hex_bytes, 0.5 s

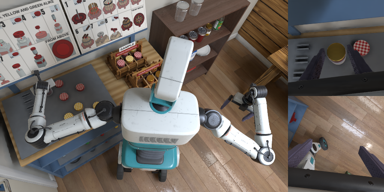R 620 1047 476, 0 100 0, 84 0 -54, 128. L -564 1139 666, -36 80 48, 80 0 60, 60. Base. Camera 2054, 7 88 48, 100 -8 0

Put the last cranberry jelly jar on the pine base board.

8008008008008008000007FC80180580080080095C800800800
